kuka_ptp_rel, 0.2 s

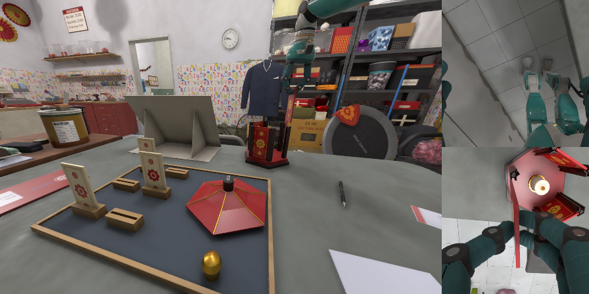R joints 80 112 -66 69 -69 90 122, 383 -668 282, 5 2 -100, 79 61 6, 0, tips 0 -8 145, 12 8 146, -12 8 147. L joints 109 80 -61 113 -69 102 -29, 426 236 332, 0 0 -100, 0 -100 0, 126, tips 0 75 145, 12 -74 147, -12 -74 147. Torso joints 434. Base. Head -46 20. Camera 168 -67 271, 66 -67 -34, -72 -70 0

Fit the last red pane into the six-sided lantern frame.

R: PTP_REL {A1 -0.83, A2 -0.22, A3 -0.60, A4 0.68, A5 0.48, A6 -1.59, A7 0.35}
